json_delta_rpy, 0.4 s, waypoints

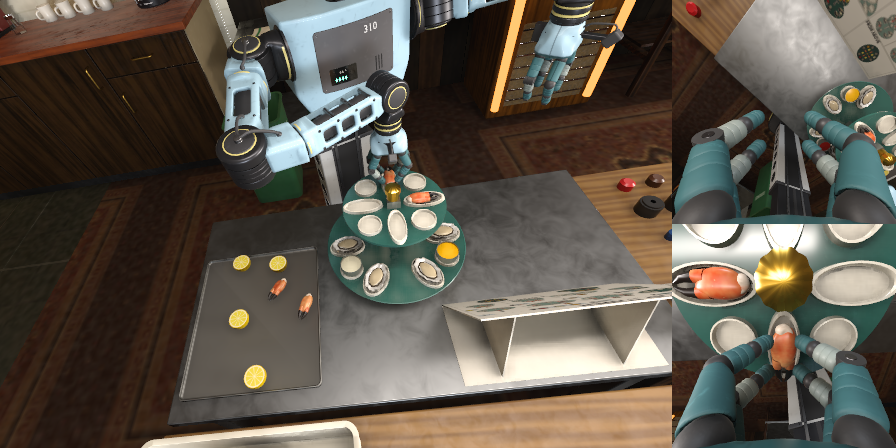R 308 -22 246, 0 0 -100, -37 -93 1, 20, tips 19 -18 131, 19 18 131, -19 18 130, -19 -18 130. L 402 295 402, 0 -1 -100, 44 -90 0, 41, tips 18 29 131, 19 -28 132, -19 -28 131, -19 29 131. Base. Camera 864 -310 824, -63 14 -77, 39 91 -15

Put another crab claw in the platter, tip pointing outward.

{"right": {"position": {"x": 0.6, "y": -1.6, "z": -5.7}, "rotation": {"roll": 0.0, "pitch": 0.1, "yaw": 0.5}, "grip": 0.04, "thumb": {"thumb_x": -0.1, "thumb_y": 9.5, "thumb_z": -3.3}, "index": {"index_x": 0.0, "index_y": -15.3, "index_z": -5.9}, "middle": {"middle_x": 0.0, "middle_y": -14.7, "middle_z": -5.4}, "ring": {"ring_x": 0.0, "ring_y": 14.3, "ring_z": -5.2}}, "left": {"position": {"x": 0.0, "y": -0.1, "z": 0.1}, "rotation": {"roll": 0.1, "pitch": 0.0, "yaw": 0.0}, "grip": 0.37, "index": {"index_x": 0.0, "index_y": -0.3, "index_z": 0.0}, "middle": {"middle_x": 0.0, "middle_y": 0.2, "middle_z": 0.0}, "ring": {"ring_x": 0.0, "ring_y": -0.6, "ring_z": 0.0}}}
